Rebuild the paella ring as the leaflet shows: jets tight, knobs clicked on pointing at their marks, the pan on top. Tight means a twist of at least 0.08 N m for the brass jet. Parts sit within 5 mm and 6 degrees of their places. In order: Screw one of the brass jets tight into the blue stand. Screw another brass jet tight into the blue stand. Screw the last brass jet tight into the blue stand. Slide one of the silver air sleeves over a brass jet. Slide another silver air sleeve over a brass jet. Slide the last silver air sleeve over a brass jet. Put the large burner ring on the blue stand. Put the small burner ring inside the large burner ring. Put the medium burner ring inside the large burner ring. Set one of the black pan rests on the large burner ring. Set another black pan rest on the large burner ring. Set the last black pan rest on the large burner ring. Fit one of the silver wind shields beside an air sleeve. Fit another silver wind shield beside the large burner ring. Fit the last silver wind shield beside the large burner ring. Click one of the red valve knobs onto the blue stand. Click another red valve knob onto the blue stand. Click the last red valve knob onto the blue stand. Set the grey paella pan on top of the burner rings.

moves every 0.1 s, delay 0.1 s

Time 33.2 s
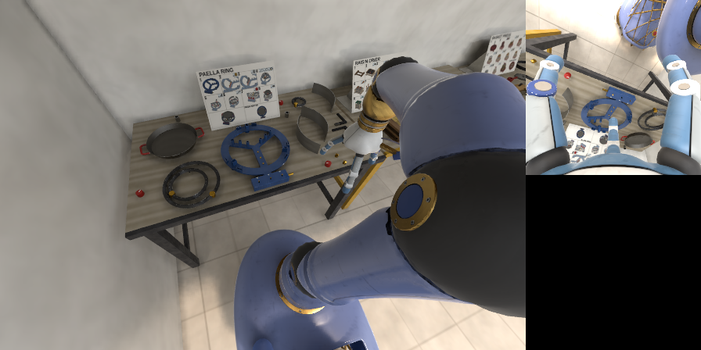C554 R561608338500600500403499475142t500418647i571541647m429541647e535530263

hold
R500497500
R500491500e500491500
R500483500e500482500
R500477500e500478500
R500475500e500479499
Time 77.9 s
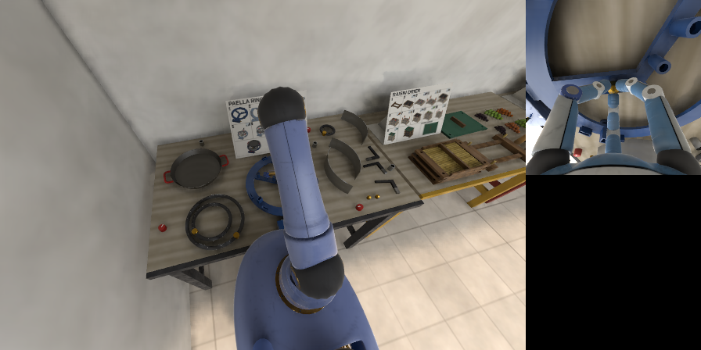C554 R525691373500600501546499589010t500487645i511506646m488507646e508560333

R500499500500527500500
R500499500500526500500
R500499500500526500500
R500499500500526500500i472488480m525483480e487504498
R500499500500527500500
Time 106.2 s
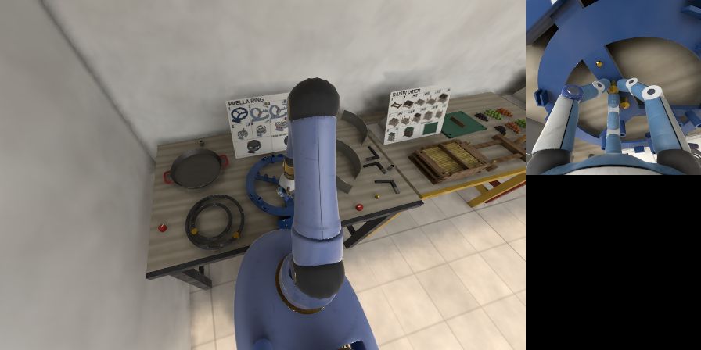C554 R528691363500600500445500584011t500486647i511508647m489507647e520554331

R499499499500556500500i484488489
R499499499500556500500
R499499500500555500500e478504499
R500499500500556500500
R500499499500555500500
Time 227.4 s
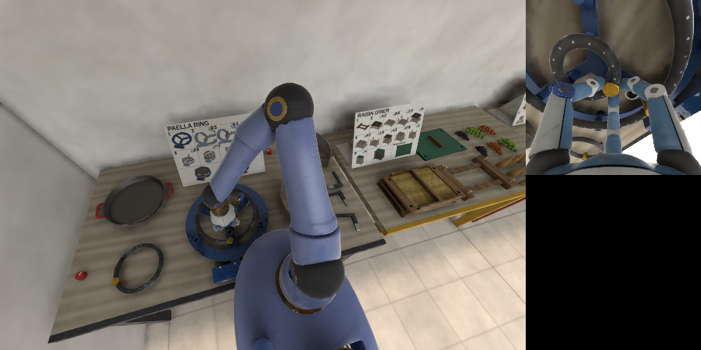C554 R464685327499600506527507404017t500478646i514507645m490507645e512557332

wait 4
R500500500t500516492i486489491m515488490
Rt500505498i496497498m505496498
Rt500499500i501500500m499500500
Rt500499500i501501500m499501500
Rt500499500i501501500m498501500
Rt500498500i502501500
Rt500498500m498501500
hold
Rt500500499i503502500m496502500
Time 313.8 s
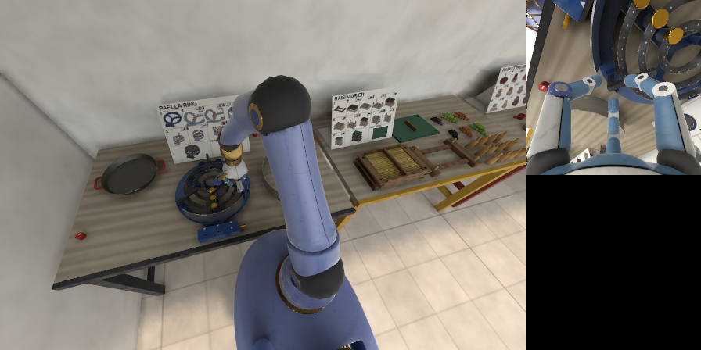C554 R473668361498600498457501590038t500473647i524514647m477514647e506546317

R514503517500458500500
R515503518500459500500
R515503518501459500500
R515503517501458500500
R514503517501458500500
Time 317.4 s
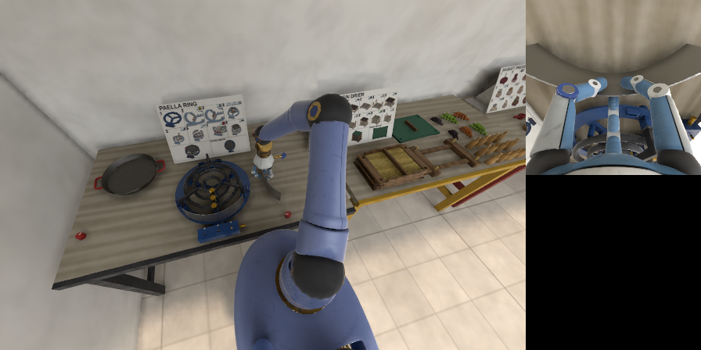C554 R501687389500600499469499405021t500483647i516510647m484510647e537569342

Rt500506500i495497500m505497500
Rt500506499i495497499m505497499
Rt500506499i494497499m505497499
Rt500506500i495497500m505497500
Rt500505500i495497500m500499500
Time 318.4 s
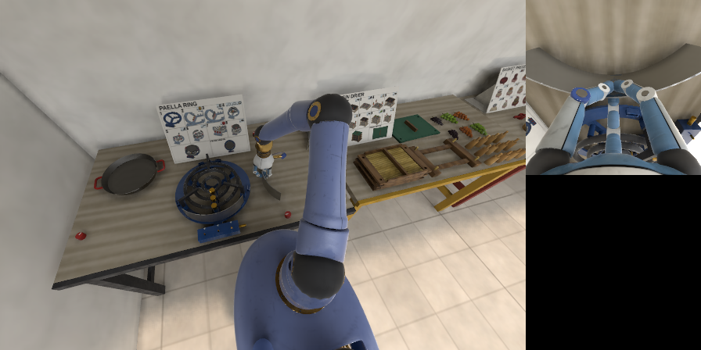C554 R501687389500600499468499405000t500494647i506503647m491506647e537569342

R500488502500503500500t500524483
R500481504500509500500
R500476508500515500500
R500476512500521500500
R501479514500527500500
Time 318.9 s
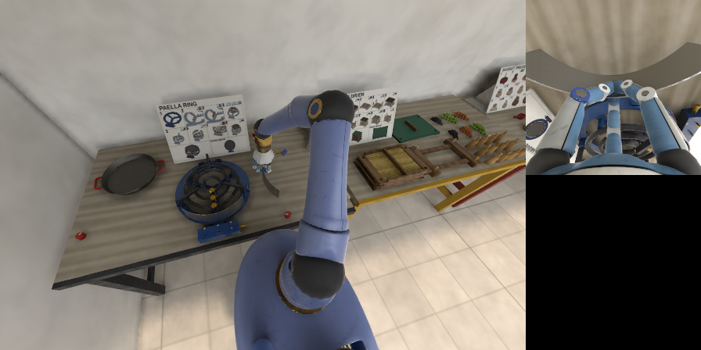C554 R501679391500600500456500410000t500495646i506503646m492506647e537565340

R501480516500530500500
R500480517500531500500
R498482516500531500500
R495483516500532500500
R493484515500531500500
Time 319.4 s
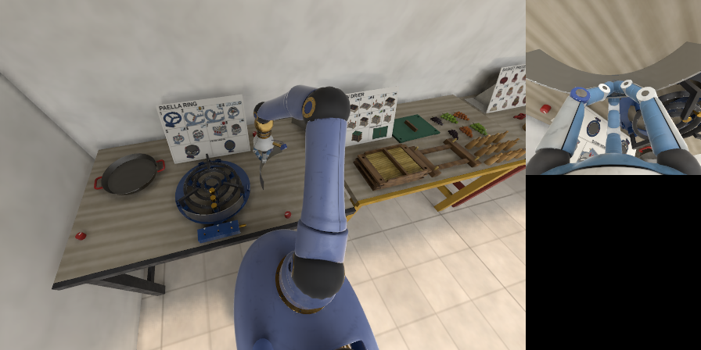C554 R501668399500600499414499448000t500495646i506503646m492506647e532562338

R492486515500531500500
R490489515500531499500
R487492513500531499500
R484495512501531500500
R482497511501530500500
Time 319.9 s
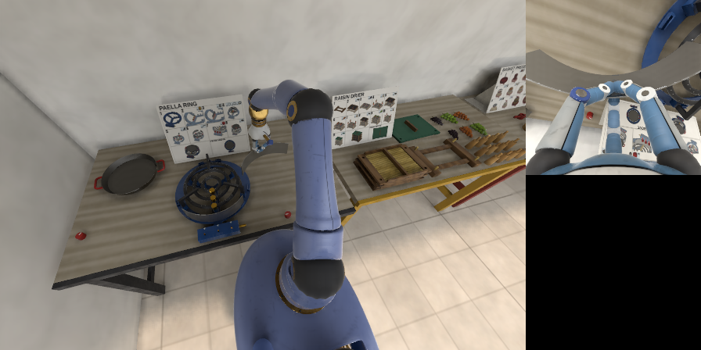C554 R495662407500600499400500507000t500495646i506503646m492506647e524565340

R480500508500531500500
R478504505500531500500
R479504502501531500500
R479505498501531500500
R480506495500531500500
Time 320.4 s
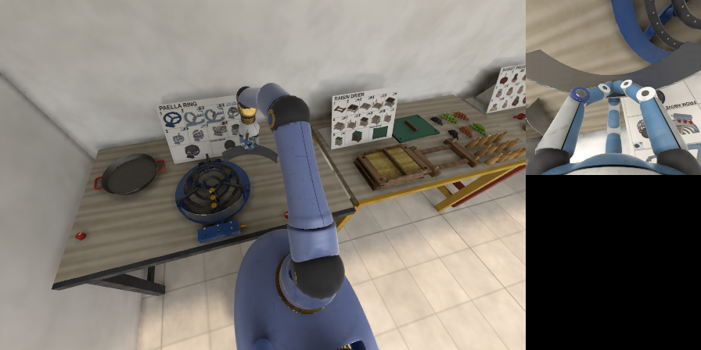C554 R484662410500600500421500562000t500495646i506503646m492506647e513570342

R480508492500531500500
R482509490501529500500
R484511488501527501500e490498496
R487513489500523501500
R490514492500518500500
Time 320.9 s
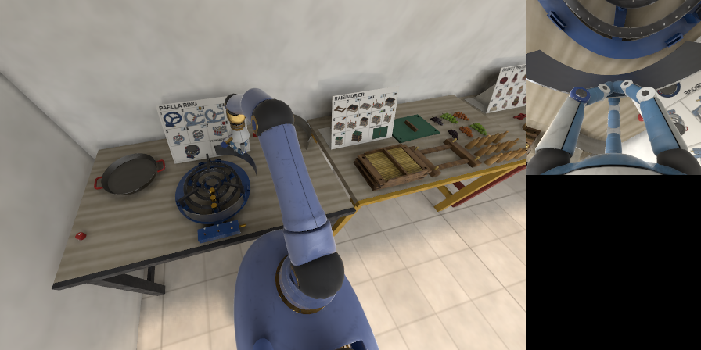C554 R473667406500600501467499594000t500495646i506503646m492506647e505570340

R494511495500511500500
R496507497500506500500
R499503499
hold
hold
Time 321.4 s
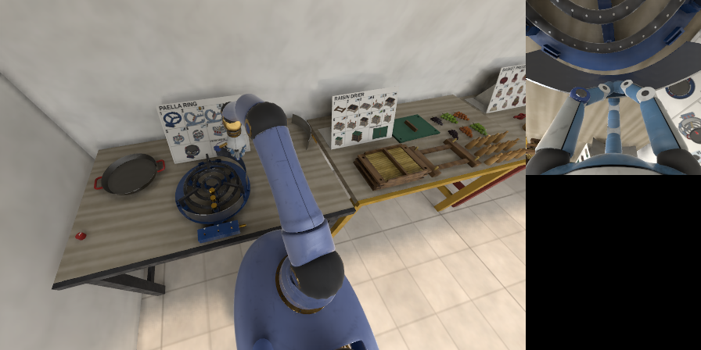C554 R469673404500600501486499599000t500495646i506503646m492506647e502572340

hold
R500501498499499501500
R500503497499497501500
R500504498499496501500
R499504498499496502500
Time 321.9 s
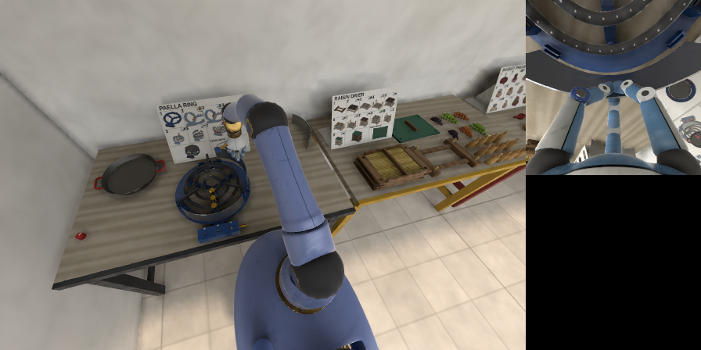C554 R469674403499600500483500599000t500495646i506503646m492506647e502572340

hold
hold
R500500500
R500500500
hold
hold
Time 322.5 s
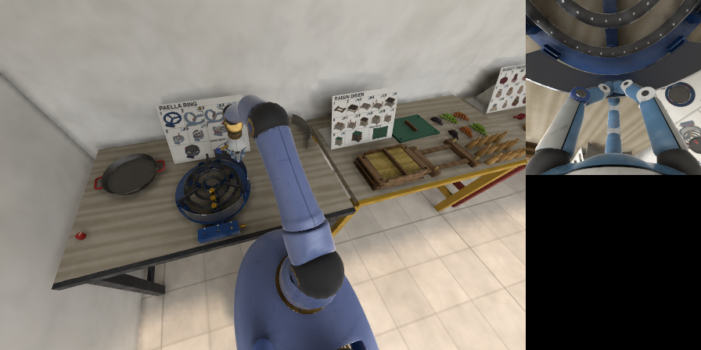C554 R469675402498600499481501598000t500495646i506503646m492506647e503572340

R500500500
R500503500500500499500
R500504501
R499505501
R500505500
R500505499
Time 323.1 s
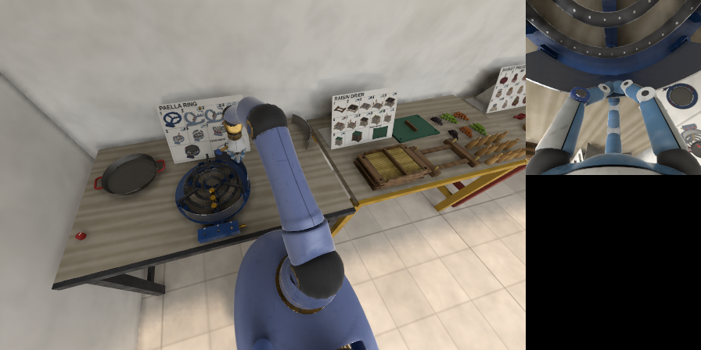C554 R469677403499600499481501598000t500495646i506503646m492506647e502574341

R500504499
R500504500
R500505500
R500505500
R500504499
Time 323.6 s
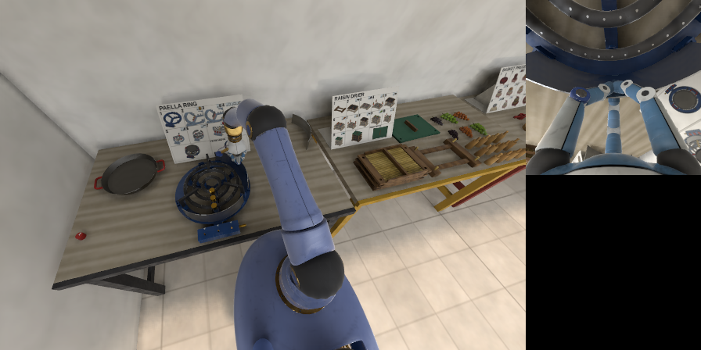C554 R469680402499600499481501598000t500495646i506503646m492506647e502575342

hold
R500500500
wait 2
Rt500522485i473485477m529482476
Rt500510491i485492487m517489486
Rt500493499i503502498m499499497
Rt500485501i512508501m490505500
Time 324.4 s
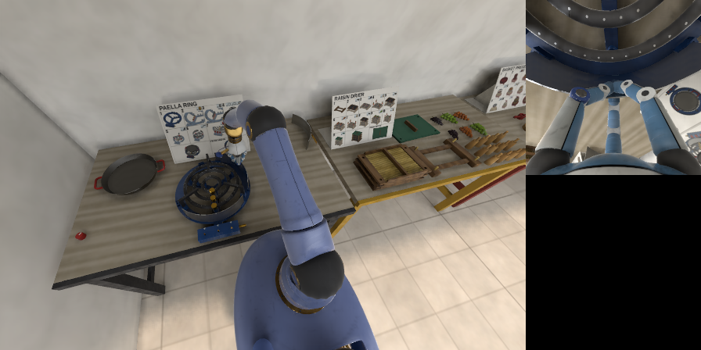C554 R469681402499600499481501598000t500494646i506503646m492506647e502576342

Rm489506501
Rt500490501i511508502m490505501
Ri505503501m496502501
Rt500499500i502501500
hold
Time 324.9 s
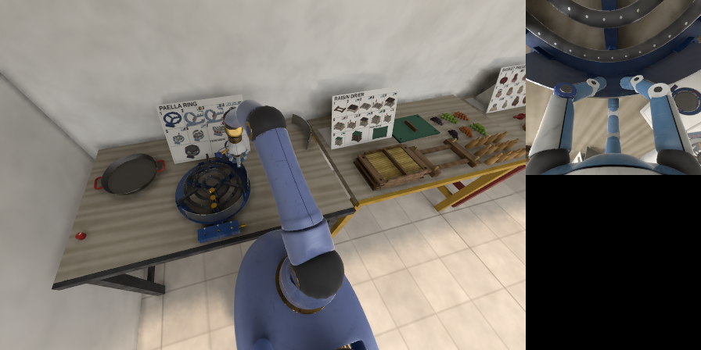C554 R469681402499600499481501598027t500479646i519511647m481511646e502576342

Rm501499500
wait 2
R500495501
R502490502
R509484503
R519479506
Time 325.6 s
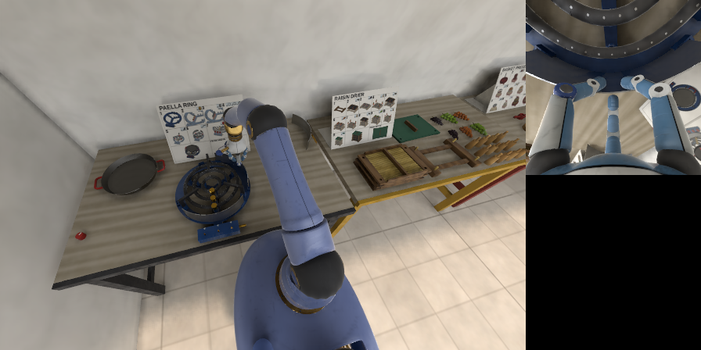C554 R470678403499600499481501598026t500479647i519511646m482510647e502575342

R532478511i499500500
R544480515
R550482516
R552482516
R546485515
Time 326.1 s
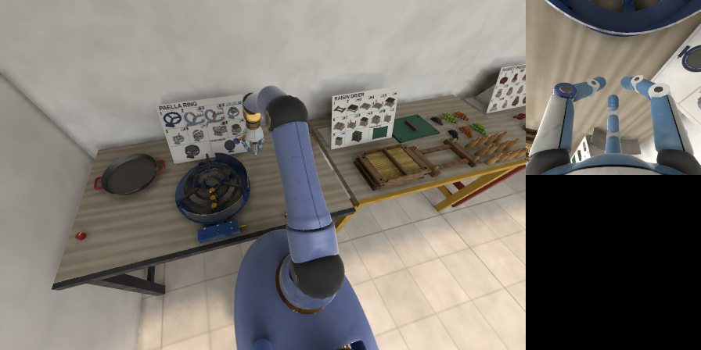C554 R491667410498600499480500598026t500479647i518511646m482510647e513569341

R537488513
R526492509
R516495505
R507498503
hold
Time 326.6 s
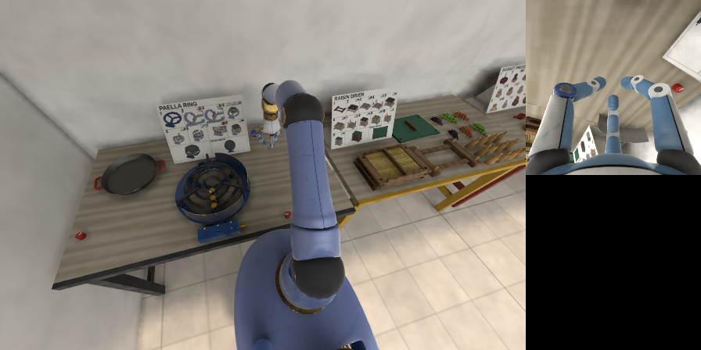C554 R507662415498600499480501598026t500479647i518511646m482510647e522569343

hold
hold
B502500500
B507500500
B514500500
B521500500
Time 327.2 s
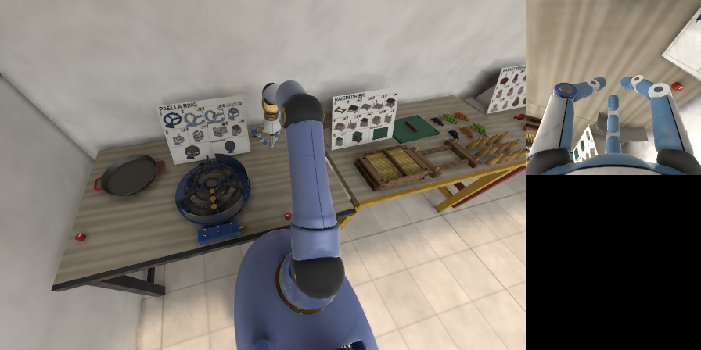C554 R507662416499600499481501598026t500479647i518511646m482510647e522569342

B527500500
R500500500 B532500500
B535500501
B537499501
B538499500
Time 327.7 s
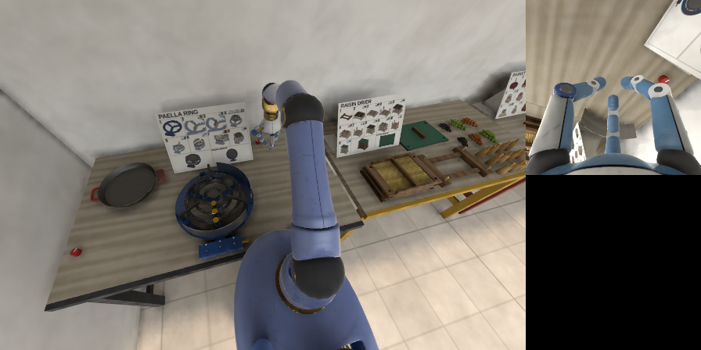C554 R507662415499600499481501598026t500479647i518511646m482510647e522569343

B537500500
B533500500
B530500500
B524500500
B517500500
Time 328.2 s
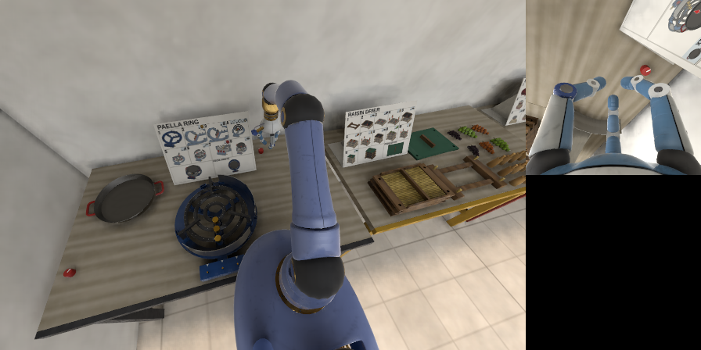C554 R507662415499600499481501598026t500479647i518511646m482510647e522569341

B510500500
hold
hold
hold
hold
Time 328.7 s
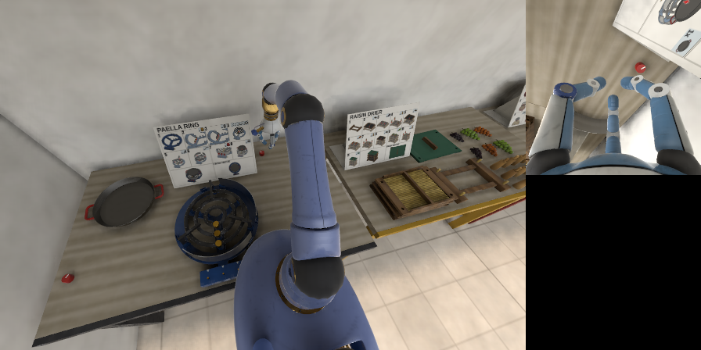C554 R507662415499600499481501598026t500479647i518511646m482510647e522569343

R509501503501502500500t500498500i502501500m499501500
R520503506502504500500t500494500i505503500m495503500
R535506510504507500500
R547508514506509500500
R554508516506510500500
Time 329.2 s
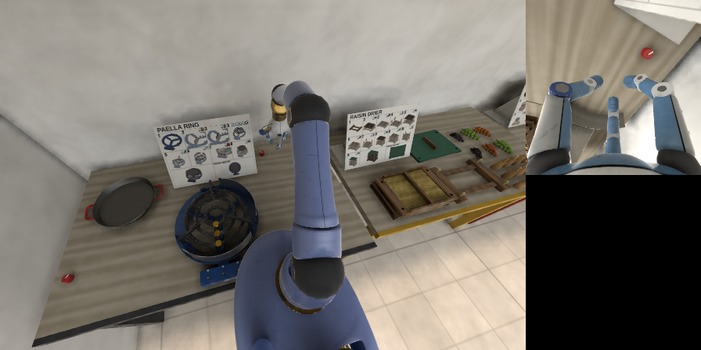C554 R521664420499600505490495599036t500473647i523513646m477513647e528569343

R555508516506511499500
R554509517507511499500
R555510516507511499500
R556510515507510498500
R555511514506510498500
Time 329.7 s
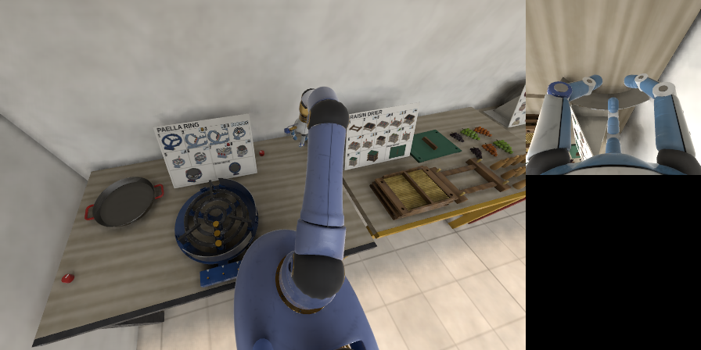C554 R549669429502599515509485598037t500473647i523513646m477513647e538574345

R551512514506510498500
R545513514506509498500
R535513511505507498500
R527513509503505498500
R516511506502503499500
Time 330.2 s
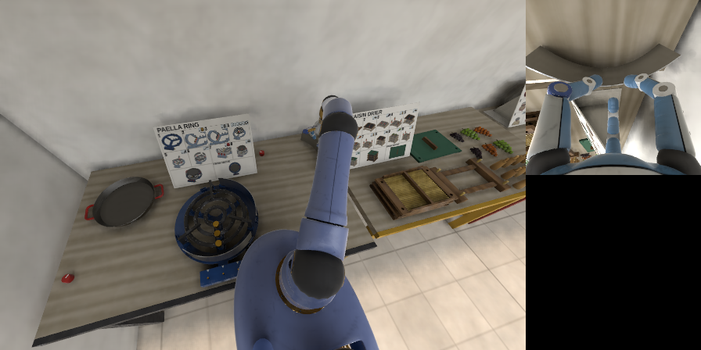C554 R573676436508597523524476594037t500473647i523513646m477513647e548585348

R508508503
R503504500501501499500
hold
hold
hold
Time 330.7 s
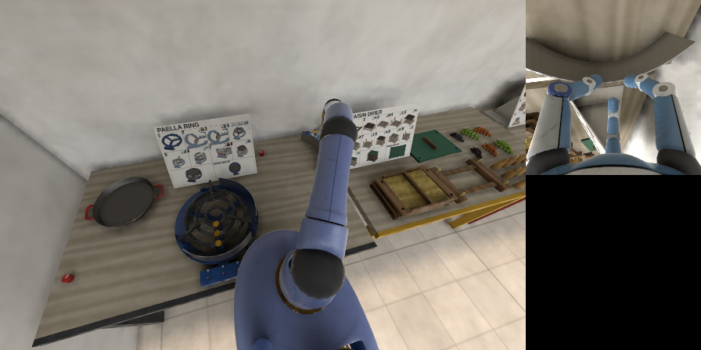C554 R577679437509597524526474593037t500473647i523513646m477513647e550589349

R500503501
R500508502501499500500
R500513502
R500517501
R499515501
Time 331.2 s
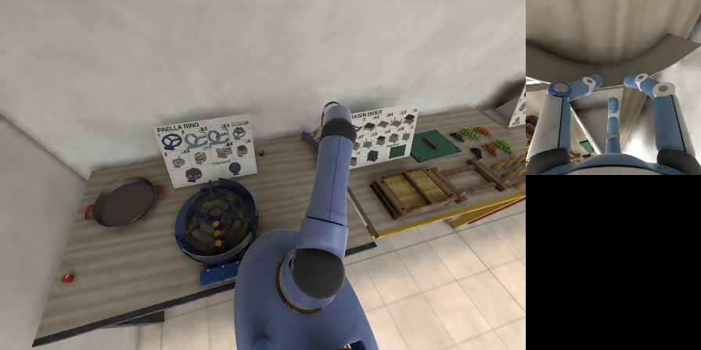C554 R577683438509596525525474593037t500473647i523513646m477513647e550591350

R499510501
R500505500
hold
hold
Rt500503500i498499500m503498500
Rt500505500i496498500m505497500
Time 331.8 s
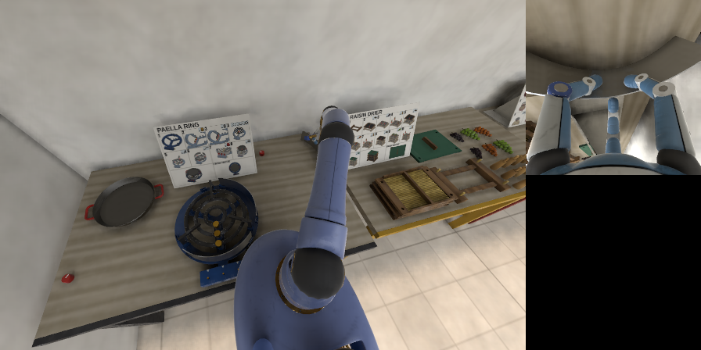C554 R576687438509596525525473593037t500473647i523513646m477513647e551594351

Rt500505500
Rt500505500i496497500m505497500
Rt500505500i496497500m505497500
Rt500505500i496497500m505497500
Rt500505500i496498500m505497500
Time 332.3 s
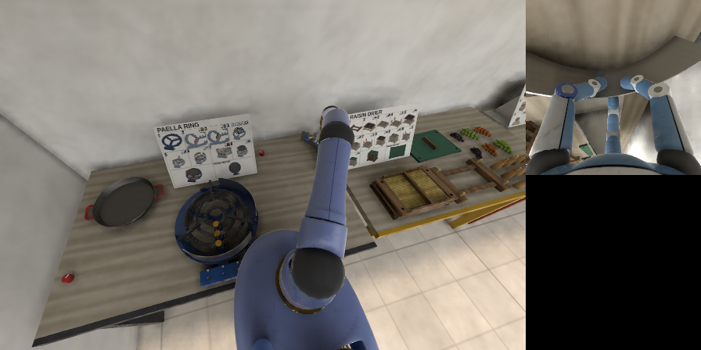C554 R576687438509596525525473593022t500481647i518510647m484509647e551594351

Rt500505500i496498500m505497500
Rt500505500i496498500m505497500
Rt500505500i496498500m505497500
Rt500505500i495497500m506497500
Rt500506500i495497500m502499499
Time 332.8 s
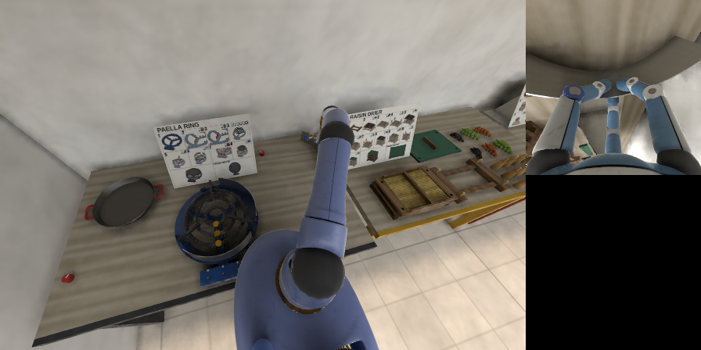C554 R576687438509596525525473593009t500488647i512507647m490505648e551594351

Rt500506500i495497500
Rt500507499i495497499
Rt500505499i494497500
Rt500510494i488494493m514491492
Rt500519487i478488482m525485482
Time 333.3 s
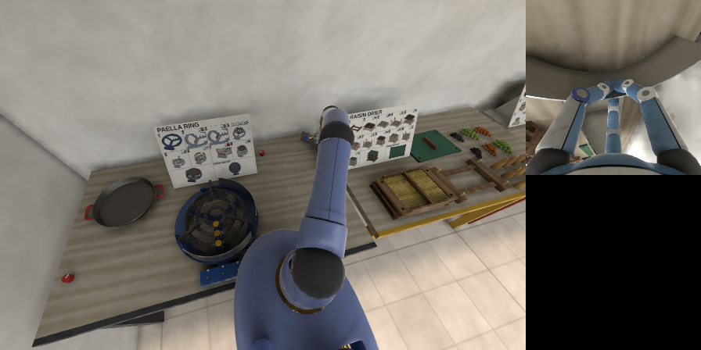C554 R576687438509596525525473593002t500493648i507504648m489507648e551594351

Rt500525481i471483472m533481472
Rt500524483
R500499500i471484475
R499494499500499500500
R497488497500498500500
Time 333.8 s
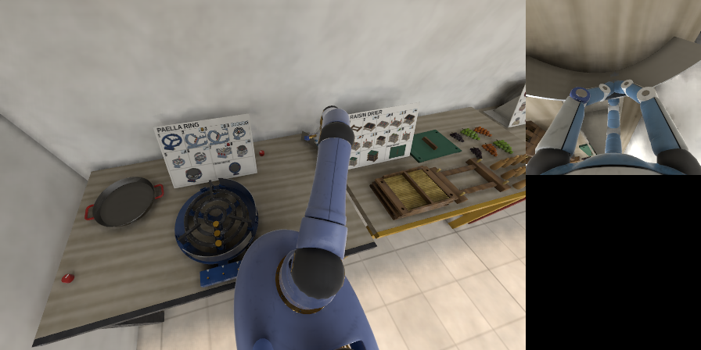C554 R576687438509596525525474593000t500496646i506503646m492506647e551594351

R490482490500495500500
R481476484499490501500
R471475477499485501500
R464477470499481501500
R460478467499480501500
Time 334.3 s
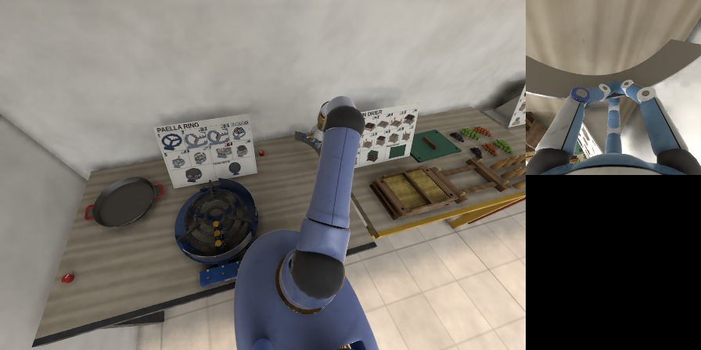C554 R566676429504596526507474596000t500496646i506503646m492506647e549578345

R458479466499479501500
R458479467498478502500
R459478468498478502500
R458479468498478501500
R456480467497478501500
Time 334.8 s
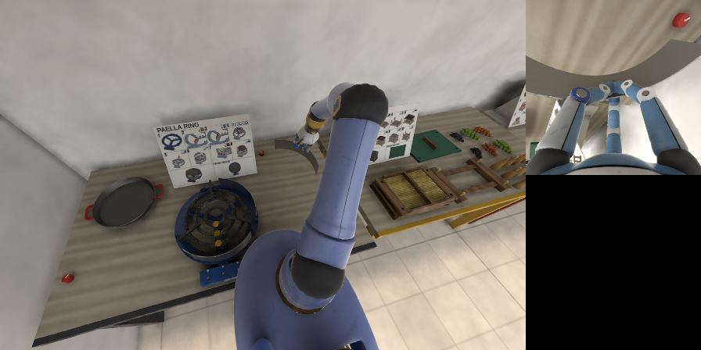C554 R543664411492597525469474592000t500496646i506503646m492506647e546557332

R456480466497478501500
R457480466498478501500
R457481466498478501500
R455483467497478501500
R454484469497478501500
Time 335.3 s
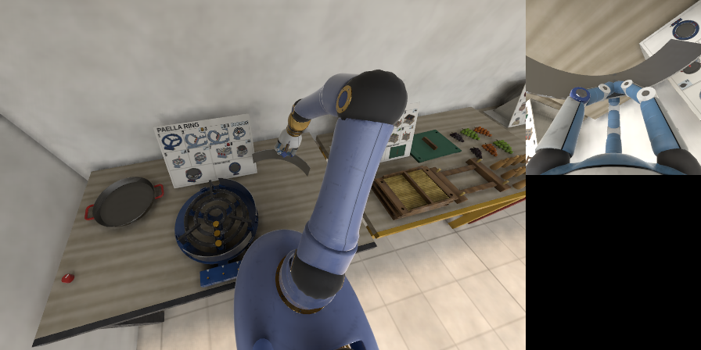C554 R520654392483597517435476572000t500496646i506503646m492506647e542545319

R453485471498478501500
R452488472498479501500
R450492474498478501500
R449495476498478500500
R448497477498478500500e490503507
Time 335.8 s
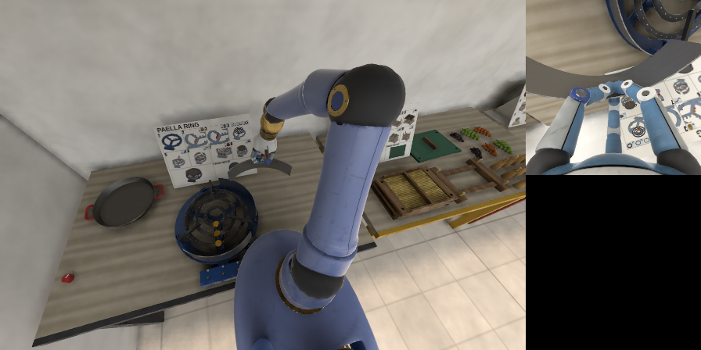C554 R493648376478597506411478541000t500496646i506503646m492506647e535540312

R448500479498479500500
R448502480498479500500
R447503481498479500500
R445505480498478500500
R445505480499478500500
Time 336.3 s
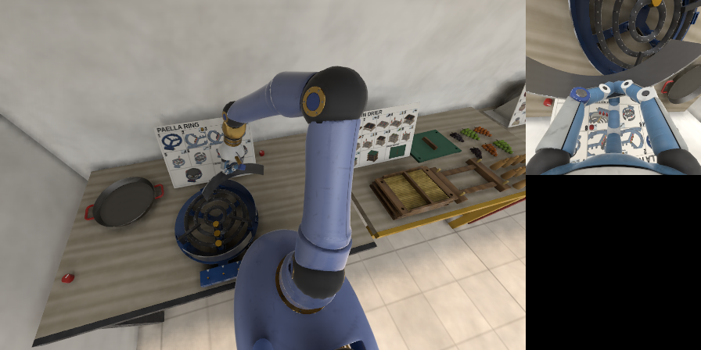C554 R465649364480598493402480502000t500496646i506503646m492506647e527544319

R445504481499479500500
R446504481499480500500
R446505481499479500500
R446505481500479500500
R448506482500480500500
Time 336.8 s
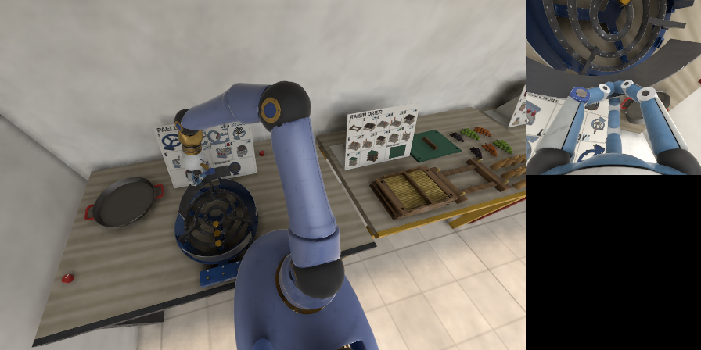C554 R435652353486598484409481463000t500496646i506503646m492506647e510554328

R454510482500482500500
R462515485500485500500
R472522489500489500500
R481529493500493500500
R490531497500496500500
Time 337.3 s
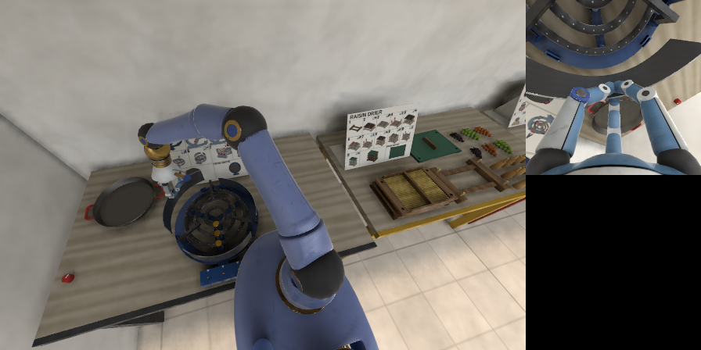C554 R414661345493598480423482439000t500496646i506503646m492506647e490569332

R497528499
R500520500
R499511501i472484475
hold
R500500500
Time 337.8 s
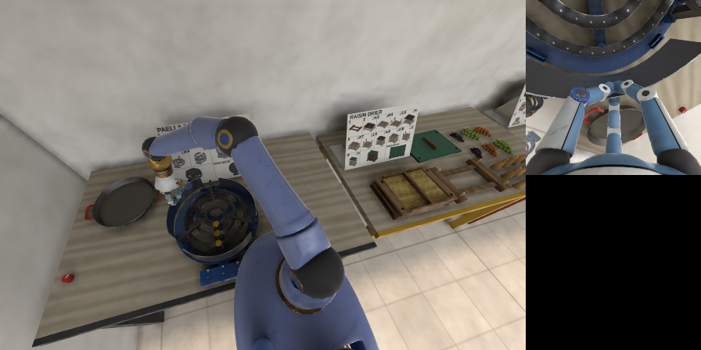C554 R412672345493598480425482437000t500496646i506503646m492506647e485577334

hold
hold
R500500500
R500502500
R500504501
R500504501
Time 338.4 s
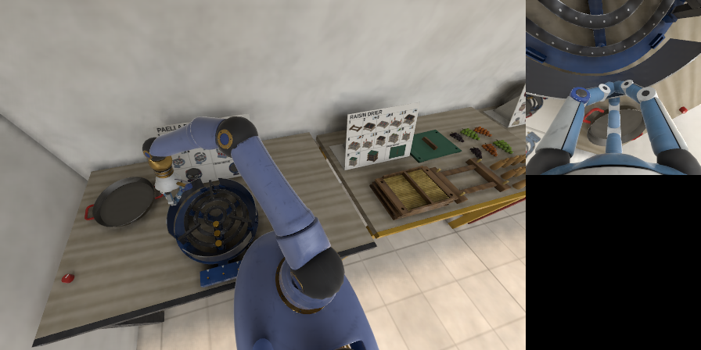C554 R412673345493598480425482437000t500496646i506503646m492506647e485577334

R500505501
R501505501
R501505501
R500505501
R500505501
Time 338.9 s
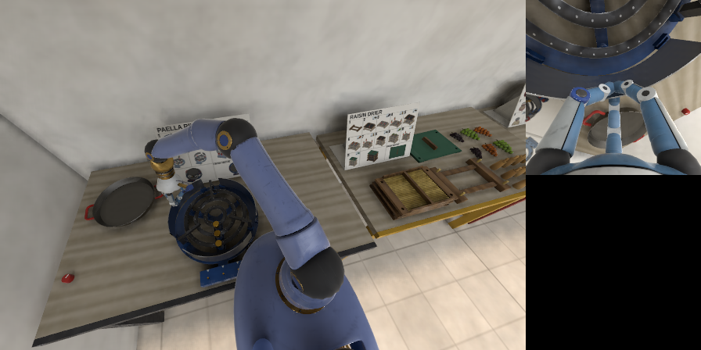C554 R412676345493598480425482437000t500496646i506503646m492506647e484579335

R500505500
R500505500
R500505500
R500505500
R500505500
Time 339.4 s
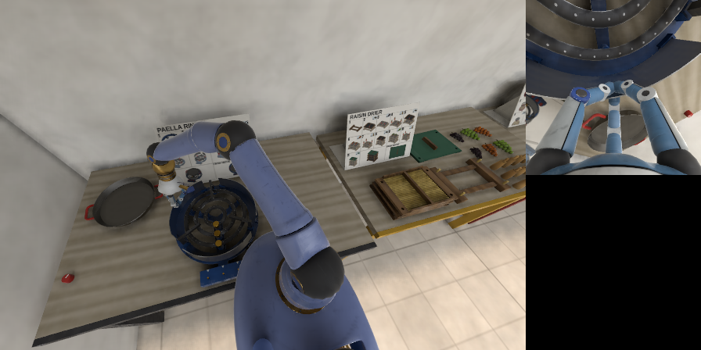C554 R412679345493598480425482437000t500496646i506503646m492506647e484581335

R500505500
R500504500
hold
R500500500
hold
hold
